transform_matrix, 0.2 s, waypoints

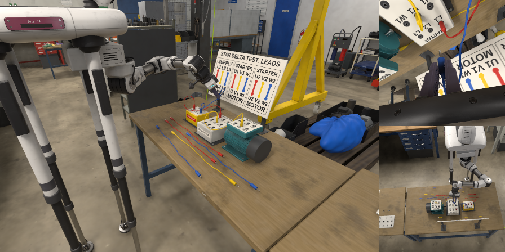R 690 -162 233, 59 -6 -81, 28 95 13, 12. Base. Camera -18 -957 610, 49 74 -47, 83 -55 -1
matrix: -0.757 0.283 0.589 0.690 0.306 0.950 -0.063 -0.162 -0.578 0.132 -0.806 0.233; gripper: 0.012
base: 0.000 0.000 0.000

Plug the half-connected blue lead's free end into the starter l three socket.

matrix: -0.745 0.169 0.645 0.704 0.146 0.985 -0.090 -0.195 -0.651 0.027 -0.758 0.213; gripper: 0.000
base: 0.000 0.000 0.001
